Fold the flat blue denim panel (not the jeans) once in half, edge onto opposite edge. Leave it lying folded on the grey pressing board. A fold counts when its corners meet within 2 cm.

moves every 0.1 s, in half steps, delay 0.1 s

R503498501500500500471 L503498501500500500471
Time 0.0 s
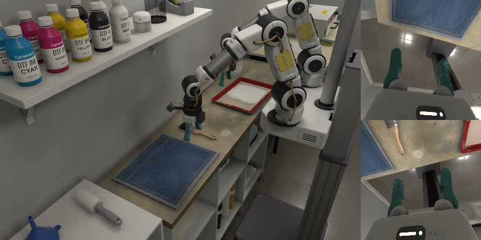C534 R553672589500600500554500584072e621582582 L509675486500600500554500584072e574581501

R495518480 L497516492
R485546450 L487544481
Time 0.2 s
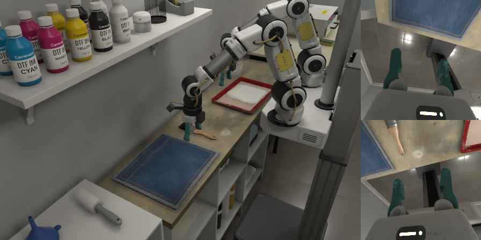C534 R552673588500600500554500584072e620582582 L509676486500600500554500584072e573581501

R473570425500498500500 L477566470500498500500
R470578415 L473574467
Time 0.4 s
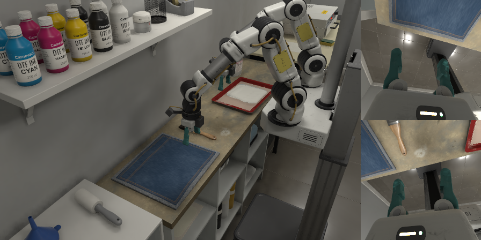C534 R550680581501600500554499584058e615585580 L506682483501600500554499584053e568584499

R469580413 L475576466
R472578414499498503500 L478572468
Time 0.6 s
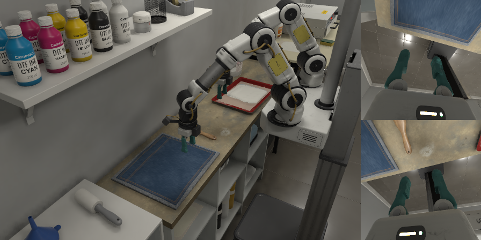C534 R546688573501600501554499584043e609589577 L503690480501600500554499584043e562588497

R472578414 L479572469499498503500
R472578414 L478574468
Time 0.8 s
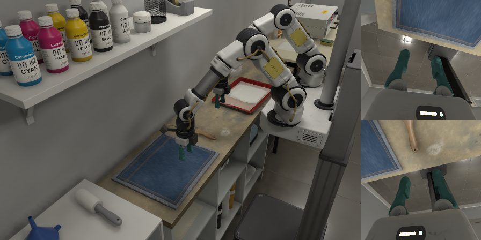C534 R543695565501600500553499585043e603594573 L501697477501600500553499585043e557593495

R472578414 L476574468
R470578415499498503500 L476574468
